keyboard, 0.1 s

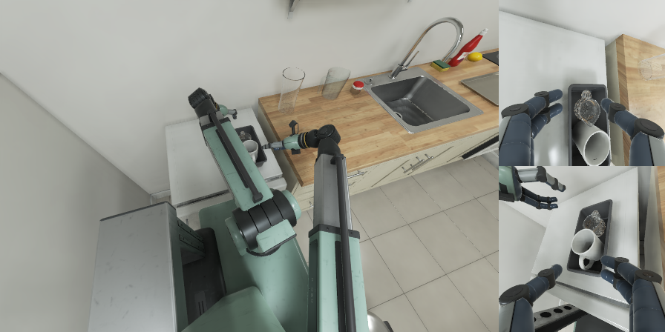R 94 610 473, -68 65 33, 72 51 47, 56, tips 0 -38 146, 12 36 147, -12 36 147. L -104 609 626, 27 85 46, 90 -39 20, 56, tips 0 37 146, 12 -36 147, -12 -36 147. Camera 726, 0 85 52, 100 0 0

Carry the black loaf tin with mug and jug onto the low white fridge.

R> r1 s1 L> r1
